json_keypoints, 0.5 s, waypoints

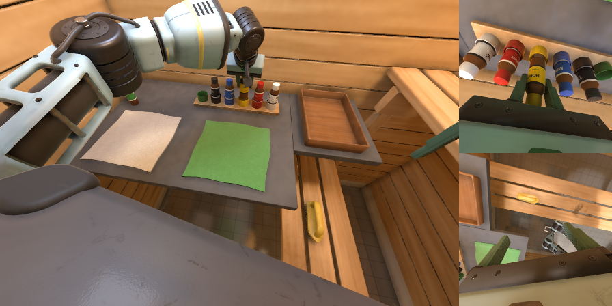R 400 -255 1022, 0 0 -100, -82 -57 0, 110. L 742 159 905, 45 8 -89, -16 99 0, 33. Base. Head 20 54. Camera 206 25 1223, 55 20 -81, 34 -94 0
{"right": {"points": [399.6, -255.1, 1142.4, 453.4, -217.8, 1022.6, 346.7, -292.1, 1022.2]}, "left": {"points": [688.2, 149.5, 1012.2, 737.3, 185.0, 905.2, 746.0, 132.5, 905.0]}, "base": [0.0, 0.0, 0.000], "head": [0.349, 0.951]}

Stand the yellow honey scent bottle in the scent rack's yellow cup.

{"right": {"points": [399.7, -255.1, 1141.6, 453.5, -217.8, 1021.8, 346.8, -292.1, 1021.4]}, "left": {"points": [688.3, 149.6, 1002.1, 738.2, 180.3, 895.1, 745.3, 137.6, 894.9]}, "base": [0.7, 0.1, 0.000], "head": [0.345, 0.950]}
